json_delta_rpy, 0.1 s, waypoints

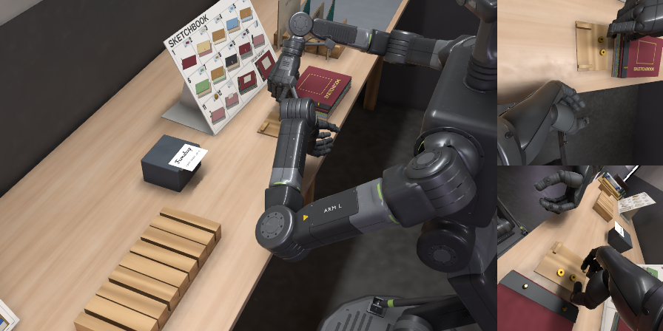R 495 -250 62, 0 1 -100, -1 100 1, 15, tips 17 26 106, 17 68 107, 6 44 74, -10 40 66, -21 39 59. L 322 -135 88, -57 -73 -38, -57 1 82, 18, tips 15 -30 125, 21 -64 126, 4 -63 126, -12 -64 122, -27 -66 109. Base. Camera 5 1027 1016, 33 -68 -66, -90 -43 0

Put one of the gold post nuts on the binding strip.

{"right": {"position": {"x": 11.3, "y": 16.2, "z": -10.0}, "rotation": {"roll": -0.4, "pitch": -0.1, "yaw": 0.5}, "thumb": {"thumb_x": 0.0, "thumb_y": 0.0, "thumb_z": 0.7}, "index": {"index_x": 0.3, "index_y": -0.2, "index_z": 0.7}, "middle": {"middle_x": 0.0, "middle_y": 0.0, "middle_z": 0.1}, "ring": {"ring_x": -0.1, "ring_y": 0.0, "ring_z": 0.1}, "little": {"little_x": 0.1, "little_y": 0.1, "little_z": 0.0}}, "left": {"position": {"x": -0.6, "y": -0.6, "z": 0.3}, "rotation": {"roll": 0.2, "pitch": 0.0, "yaw": 0.2}, "grip": 0.20, "thumb": {"thumb_x": -0.1, "thumb_y": -0.1, "thumb_z": 0.0}, "index": {"index_x": 0.0, "index_y": 0.1, "index_z": 0.0}, "middle": {"middle_x": 0.0, "middle_y": -0.7, "middle_z": 0.0}, "ring": {"ring_x": 0.0, "ring_y": -0.7, "ring_z": 0.0}, "little": {"little_x": -0.1, "little_y": -0.1, "little_z": 0.0}}, "base": {"forward": -0.1, "left": 0.2, "turn_left": 0.0}}
